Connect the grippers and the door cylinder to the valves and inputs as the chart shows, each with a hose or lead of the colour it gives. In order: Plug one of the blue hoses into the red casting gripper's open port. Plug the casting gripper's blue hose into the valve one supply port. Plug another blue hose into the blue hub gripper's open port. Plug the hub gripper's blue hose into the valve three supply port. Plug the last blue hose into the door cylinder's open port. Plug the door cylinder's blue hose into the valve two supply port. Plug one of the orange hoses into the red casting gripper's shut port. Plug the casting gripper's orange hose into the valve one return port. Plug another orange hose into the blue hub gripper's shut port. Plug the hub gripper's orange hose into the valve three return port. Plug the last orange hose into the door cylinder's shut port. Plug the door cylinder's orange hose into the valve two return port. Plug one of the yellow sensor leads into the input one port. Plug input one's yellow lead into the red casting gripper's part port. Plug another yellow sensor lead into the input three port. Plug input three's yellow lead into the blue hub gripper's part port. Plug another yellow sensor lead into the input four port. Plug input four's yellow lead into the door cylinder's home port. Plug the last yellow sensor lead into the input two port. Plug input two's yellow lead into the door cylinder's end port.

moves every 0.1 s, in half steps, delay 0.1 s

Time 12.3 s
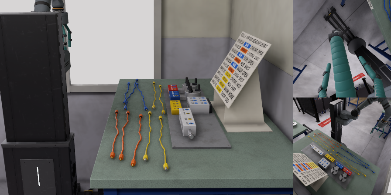C517 R381582756500600499600500502128e382479705

hold
B505500500
B518500500
B534499500
B544499500
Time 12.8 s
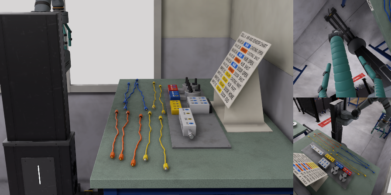C517 R380582763500600500600500502128e382479713

B547500500
B540500500
B527500500
hold
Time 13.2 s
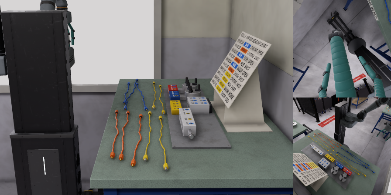C517 R380583782500600499600500502128e382479731

hold
hold
hold
hold
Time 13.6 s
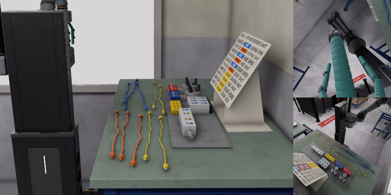C517 R380582780500600499600500502128e382479730

hold
hold
hold
hold
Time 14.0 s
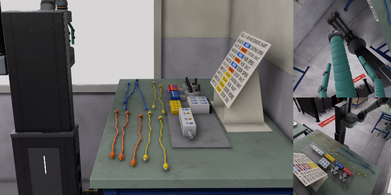C517 R380582781500600499600500502128e382479730

hold
hold
hold
R500498500e500504497
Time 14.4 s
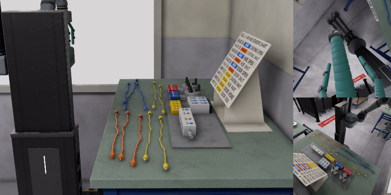C517 R380583781500600499600500502128e382479730

Re501508494
Re501510494
Re500512493
Re501516492
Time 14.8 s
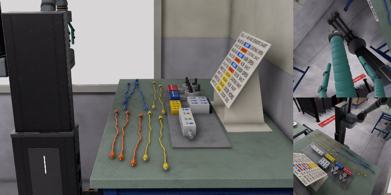C517 R380582781500600499600500502128e382481729

R499498498e503518490
Re502522489
Re500524490
Re501528492
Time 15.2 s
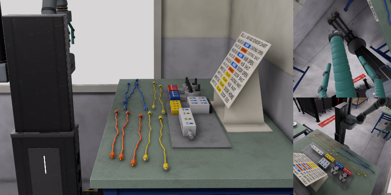C517 R380582781500600499600500502128e382486727

Re503530490
Re503532490
R502500499e503534490
Re501536492
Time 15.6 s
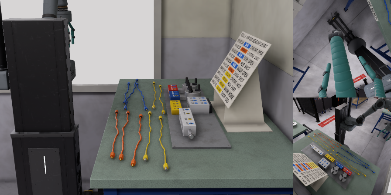C517 R380582781500600500600500502128e383493724

Re502536493
Re501536494
Re502538496
Re503538498
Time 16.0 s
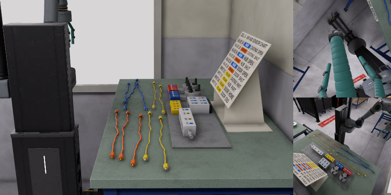C517 R380582781500600500600500502128e383501723

Re503538498
R499500498e502538499
Re503540500
Re502542503
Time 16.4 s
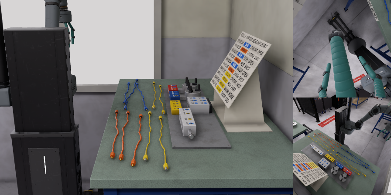C517 R380582781500600499600500502128e384507722

Re501542504
R500502500e502542506
Re503544508
Re503546510
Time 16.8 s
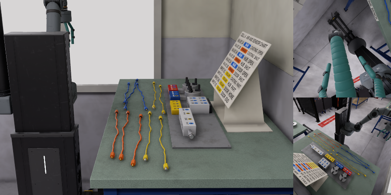C517 R380582781500600500600500502128e384516723

R500502500e502546513
Re502546513
Re502540513
Re501532512
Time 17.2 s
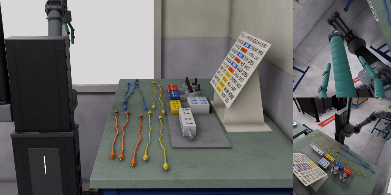C517 R380582781500600500600500502128e385526725

R500504500e500526510
Re502522509
Re500518507
hold
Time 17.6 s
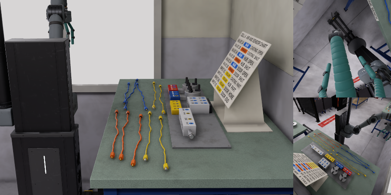C517 R380582781500600499600500502128e385533728

hold
hold
R522508506502506503460
R544514512508512507460
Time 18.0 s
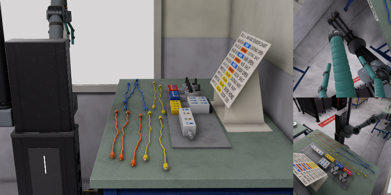C517 R382583782500600500600500500127e386532728

R562516517511520512460
R567516520516526515460
R568518522519528516460
R570518521518528514460
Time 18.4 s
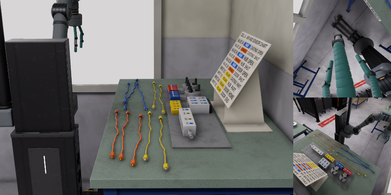C517 R396587786490599511598511483096e395528721

R570518521516528515460
R570518521517528517465
R570518521519528516500
R569518519518528514500
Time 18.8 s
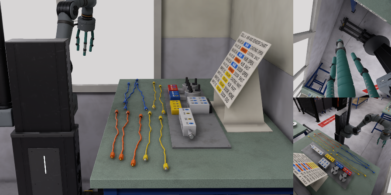C517 R411591790482595526590526465060e403527715

R569520519518528514500
R570520521518528514500
R570518521518528514500
R569520519518528514500
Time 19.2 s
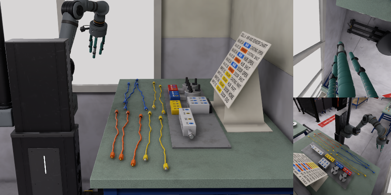C517 R426596794479588542577541451052e410527713

R569520519518528514500
R569520519516528515500
R569520519517528517500
R569520519519528516500e528516501
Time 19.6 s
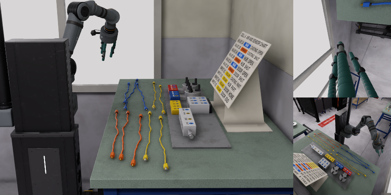C517 R441600799479580557560556443052e418528713

R569520519518528514500
R564522520518528514500
R567526520518528514500
R566528519518528514500
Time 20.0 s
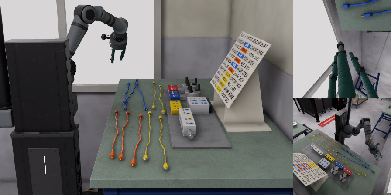C517 R456606803485569571540570440052e426532714

R562534517518530514500
R557538517518530514500
R555544517516528515500
R551550515516528515500
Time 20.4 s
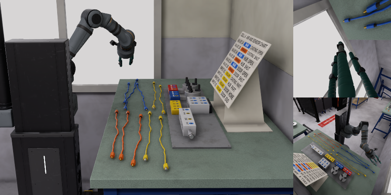C517 R469614806494558581518580443052e434539717

R547554513518528514500
R541558512517528513500
R537560510513522511500
R532560509510516507500
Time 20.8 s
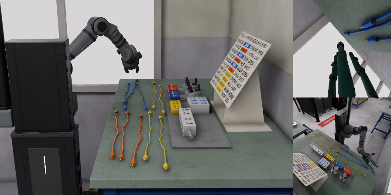C517 R478627808504549587499587451052e440549720

R523550508
R515536507
R508518504
hold
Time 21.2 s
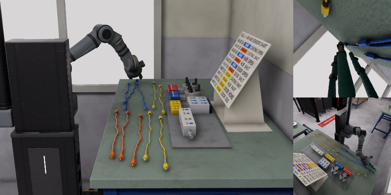C517 R482635809506547588496588453052e444557723

hold
hold
hold
hold
R494504499497506500476
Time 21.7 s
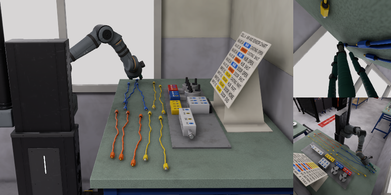C517 R482635810507547588496588453052e444557723

R490510500493512500500
R495516506
R505520514
R512522516
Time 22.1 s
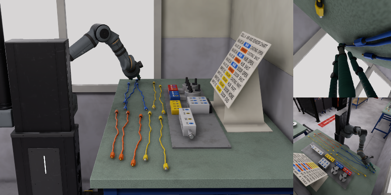C517 R481638810511550586493587451032e441557725

R507516512
R500506507
hold
hold
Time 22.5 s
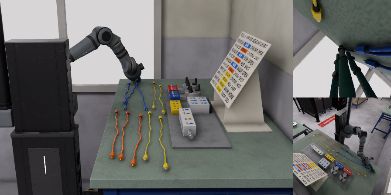C517 R482640812511550586493587451028e442559726

hold
hold
R504506505
R503510508
R503510508
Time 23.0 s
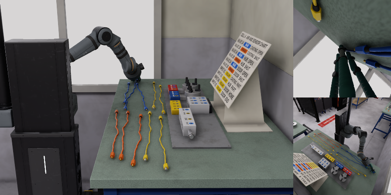C517 R482640813511549586493587451028e442560726

R503510508
hold
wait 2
R501508502500502500500
R499508498502504499472
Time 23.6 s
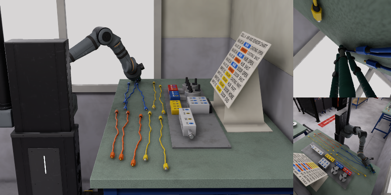C517 R483640813511549586493587451028e442560726

hold
hold
R502508499
hold
